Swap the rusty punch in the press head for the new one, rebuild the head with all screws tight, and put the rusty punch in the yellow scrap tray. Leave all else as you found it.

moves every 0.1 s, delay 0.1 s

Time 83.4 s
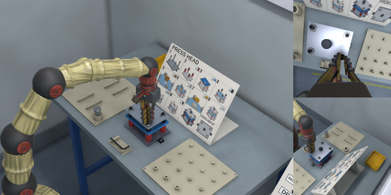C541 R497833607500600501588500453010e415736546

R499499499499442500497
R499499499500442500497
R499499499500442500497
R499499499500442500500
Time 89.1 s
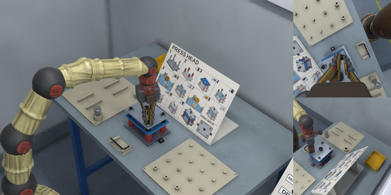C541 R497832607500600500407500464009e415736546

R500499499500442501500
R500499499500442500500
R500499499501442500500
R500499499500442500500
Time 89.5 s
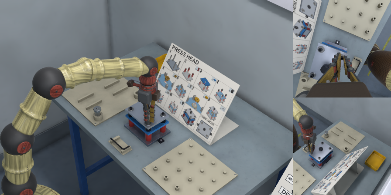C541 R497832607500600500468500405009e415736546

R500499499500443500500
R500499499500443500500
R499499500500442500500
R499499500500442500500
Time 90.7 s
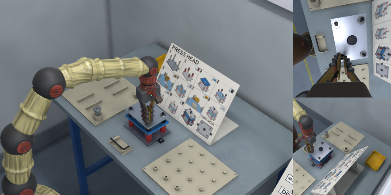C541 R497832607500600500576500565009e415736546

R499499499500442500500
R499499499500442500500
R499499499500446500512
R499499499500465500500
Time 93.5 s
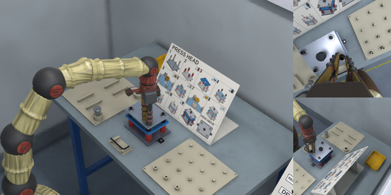C541 R497832607500600500517500402021e415736546

R499498499500558500500
R499498500500558500500
R499498500500558500500
R499499500500558499500
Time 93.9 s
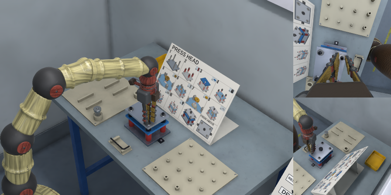C541 R497832607500600500436500423021e415736546

R499499499500559499500
R498498499500559500500
R499498500500558500487
R500498500500558500500
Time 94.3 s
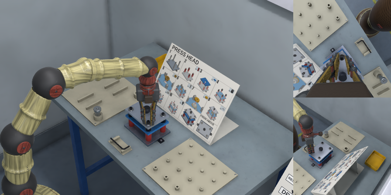C541 R497832607500600500400500501021e415736546

R499499500500554500500
R499499499500534500500
hold
hold
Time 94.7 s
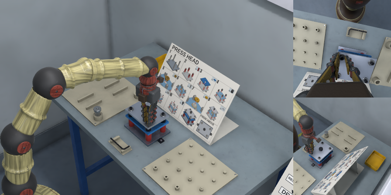C541 R497832607500600500420500559017e415736546

R499498500
hold
hold
R499498499500476499496
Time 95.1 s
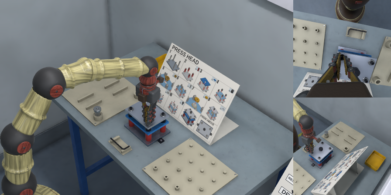C541 R497832607500600500419500559010e415736546

R499498499500452500504
R500498499500443500500
R500498499500442500500
R500498499501442500500
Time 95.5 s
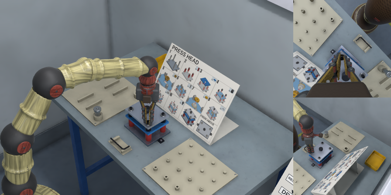C541 R497832607500600500400500496010e415736546

R500498499501442500500
R500498499500442500500
R500498499500443500500
R500498499500443500500
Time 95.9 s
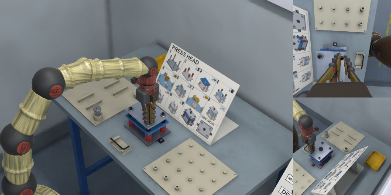C541 R497832607500600500439500421010e415736546

R500498500500442500500
R499498500500442500500
R499498500500442500500
R499498500500442500500
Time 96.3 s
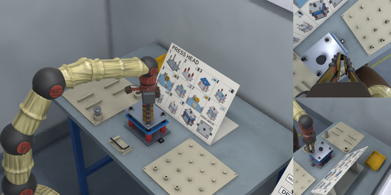C541 R497832607500600500521500402010e415736546

R499498500500442500500
R499498500500442500500
R499498500500442500500
R499498500500442500500
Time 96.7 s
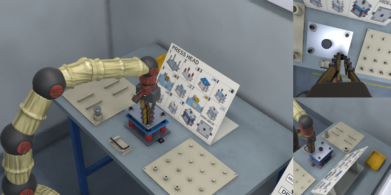C541 R497832607500600500588500453010e415736546

R499498500500442500500
R499498499500442500500
R499498499500442500500
R499498499500442500500
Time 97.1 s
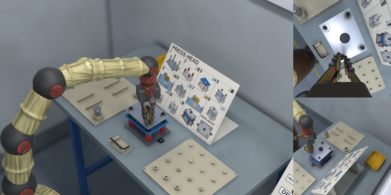C541 R497832607500600500593500537010e415736546

R499498499500442500500
R499498499500443500500
R499498499500443500500
R499498499500442500500
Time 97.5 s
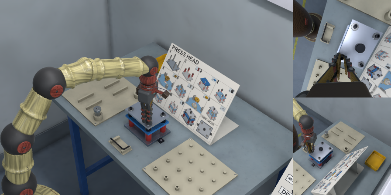C541 R497832607500600500532500595010e415736546

R499498499500445500511
R499498499500465500500
R499498499501486500500
hold
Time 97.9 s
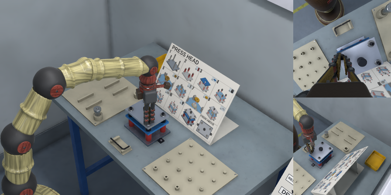C541 R497832607500600500469500595011e415736547

hold
hold
hold
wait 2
R499499499500524499500
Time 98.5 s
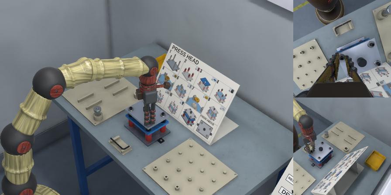C541 R497832607500600500468500595021e415736546

R500499499499548499500
R500498499500557500500
R500498500500558500500
R499498499500559500500
